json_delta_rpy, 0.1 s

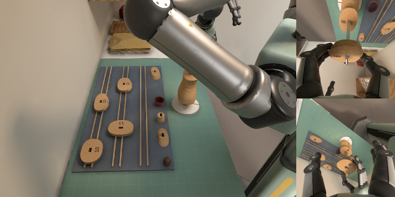R 369 -200 1254, -2 0 -100, -98 22 2, 126, tips 0 -76 145, 23 74 147, 0 74 147, -23 103 129. L 395 -62 1174, 29 -47 -84, 83 55 -2, 77, tips 0 48 145, 23 -40 146, 0 -47 146, -23 -78 145. Base. Camera 85 694 1575, 45 -59 -67, -80 -60 0

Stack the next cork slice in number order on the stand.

{"left": {"position": {"x": 0.0, "y": -0.9, "z": -17.1}, "grip": 0.49}}
